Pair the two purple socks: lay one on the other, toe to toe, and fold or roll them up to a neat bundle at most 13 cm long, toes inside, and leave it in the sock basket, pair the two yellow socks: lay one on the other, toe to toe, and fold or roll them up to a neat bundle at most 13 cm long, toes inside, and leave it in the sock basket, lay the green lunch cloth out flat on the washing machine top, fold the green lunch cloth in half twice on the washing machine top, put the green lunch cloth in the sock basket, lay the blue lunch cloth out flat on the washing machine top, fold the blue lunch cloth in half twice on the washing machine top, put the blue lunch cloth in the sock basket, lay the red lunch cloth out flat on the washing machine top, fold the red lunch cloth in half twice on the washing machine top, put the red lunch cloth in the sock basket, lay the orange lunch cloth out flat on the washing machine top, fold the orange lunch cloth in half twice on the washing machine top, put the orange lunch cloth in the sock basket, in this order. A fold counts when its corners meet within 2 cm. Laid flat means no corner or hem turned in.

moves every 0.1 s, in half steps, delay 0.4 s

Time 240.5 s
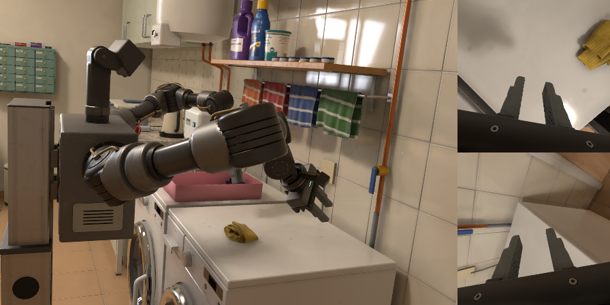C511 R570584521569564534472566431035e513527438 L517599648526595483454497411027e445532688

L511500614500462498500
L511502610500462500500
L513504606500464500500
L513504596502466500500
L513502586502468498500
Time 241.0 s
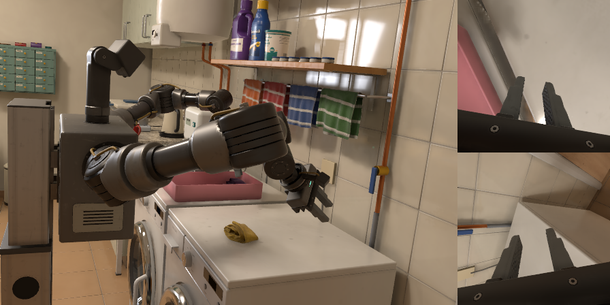C511 R570584521569564534472566430035e512527438 L520599676531595491485496401027e439534693

L511502572500472498500
L510504558500478498500
L510508544500482500500
L510512536500484500500
L510520530500486500500
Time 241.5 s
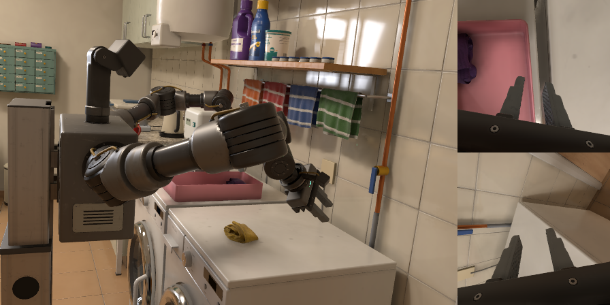C511 R570584521569564534472566430035e512527438 L523600699532595500514495401027e440536693

L508528528500486500500
L508532526500488500500
L508534522498490498500
L508532518498490498500
L504530516500492500500
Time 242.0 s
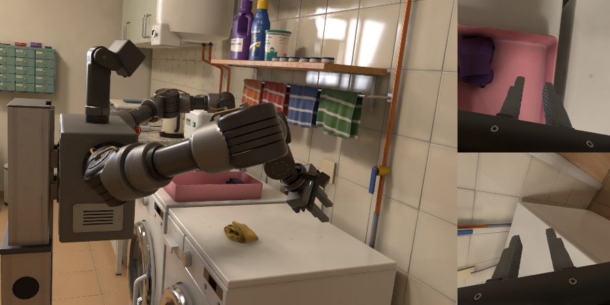C511 R570584521569564534472566430035e512527438 L525604709532595504527495404027e444538691

L504522510500494500500
L502514506
L502506502
L500502502
hold
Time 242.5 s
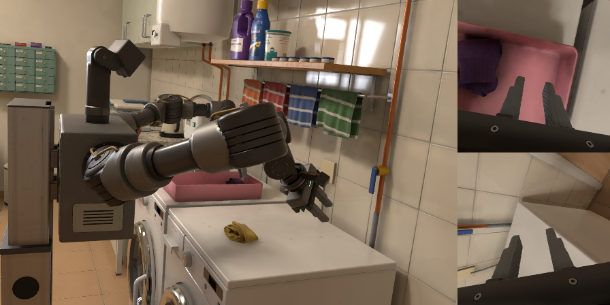C511 R570584521569564534472566430035e512527438 L527612713532595505534494406027e446542691

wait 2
L500494496500502500505
L498486490500502500509
L496476484502506500500
L496470478502508500505
L494464472502512500500
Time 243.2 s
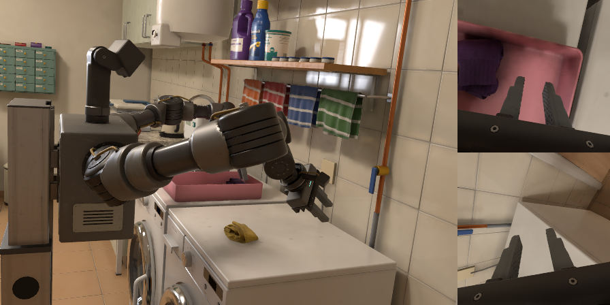C511 R570584521569564534472566430035e512527438 L527613714532595505535493407027e446544691

L494462466502514500504
L494462462500514500500
L494466460500514500505e490472498
L494472458500516500500
L492482456502516502505
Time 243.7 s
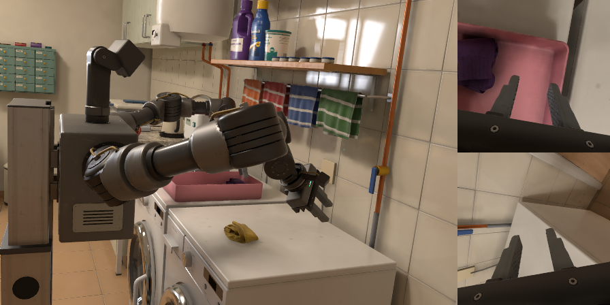C511 R570584521569564534472566430035e512527438 L526606708533594504528495404045e444539692

L494492454502516502500
L496498450500516500504
L496502440500520500500
L493502430500522500505
L495502420500524502500
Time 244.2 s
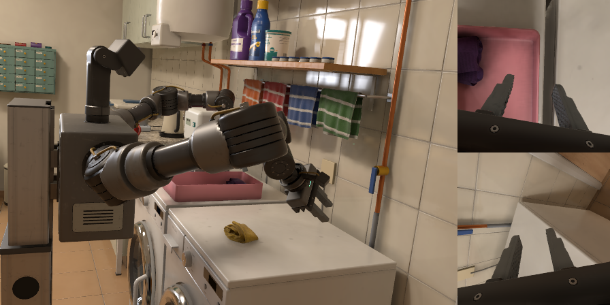C511 R570584521569564534472566430035e513527438 L524599698532595501516496401055e441534692

L495504414500524500504
L497506408500526500500
L495506402500528500505
L497504398500528502500
L497506394498528502505e528490480
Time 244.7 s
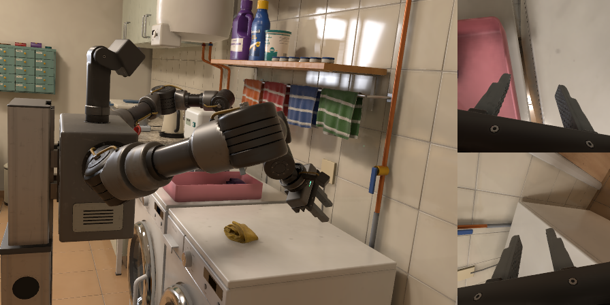C511 R570584521569564534472566430035e513527438 L523600681532595496497497400068e441534691

L497506390498530500500
L495508390500530500504
R500500500 L495506392500530500500
L497506392500530502505
L497506394500530502500
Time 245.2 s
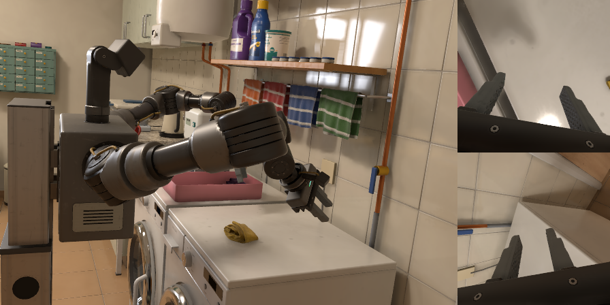C511 R570583521569564534472566430035e513526438 L523601658530595490476497403078e446533689

L497508394500528500504
L497506400498526500500
L497506404498526500505e540490454
L497506412500524500500e540492452
L497504418500522500505e538496454
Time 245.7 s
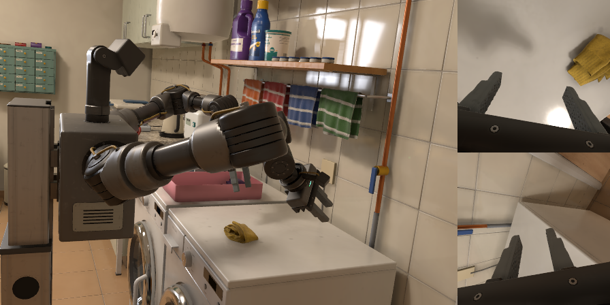C511 R570584521569564534472566430035e513526438 L522603628525595482449497414091e458532678

L497504426500518500500
L499504436500516500504
L500504446500514500500
L500502456500512500505
L498502468500510500500
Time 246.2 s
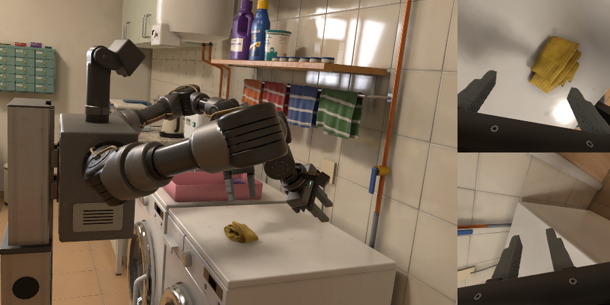C511 R570584521569564534472566430035e513527438 L521605607521595478434497425101e467531669

L498502482
L500500492
hold
hold
hold
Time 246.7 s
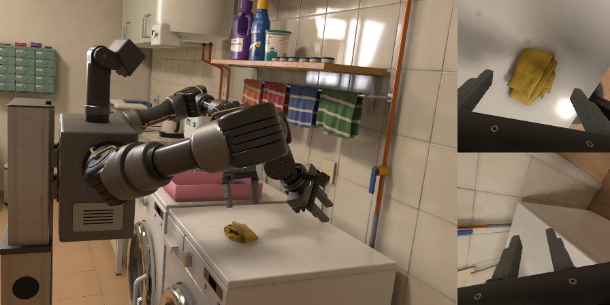C511 R570584521569564534472566430035e513527438 L521606593518595476425497434110e473531660

L500504502500504502492
L500508504500510506483
L502516510502518512500
L502522512502522516476
L502528514504526518500
L502532516504528520491
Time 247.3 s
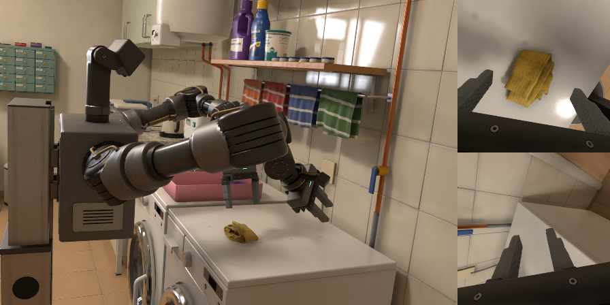C511 R570584521569564534472566430035e513527438 L521606593518595475424497435110e473531659

L504534518504528518500
L502532516504526516492
L502528512504520512500
L500526508502514510500
L500526504
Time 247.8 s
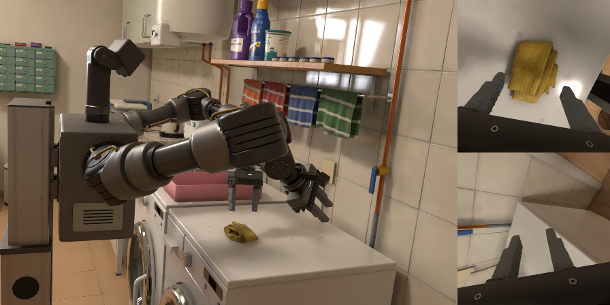C511 R570584521569564534472566430035e513526438 L522613597497597476413486453076e478534653

L500524502
L500524500502500500500
L500522500
L500520500
L500518500
